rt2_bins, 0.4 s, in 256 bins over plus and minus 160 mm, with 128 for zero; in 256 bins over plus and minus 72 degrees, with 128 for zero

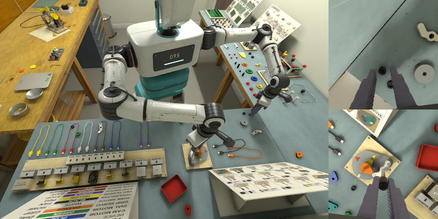R 499 -43 156, 0 0 -100, 22 -98 0, 17. L 406 453 35, 0 0 -100, 53 -85 0, 29. Base. Camera 663 -285 782, -53 25 -81, 40 92 2

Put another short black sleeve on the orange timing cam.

0 128 128 128 128 128 128 255 128 128 125 128 128 128 196 128 128 128
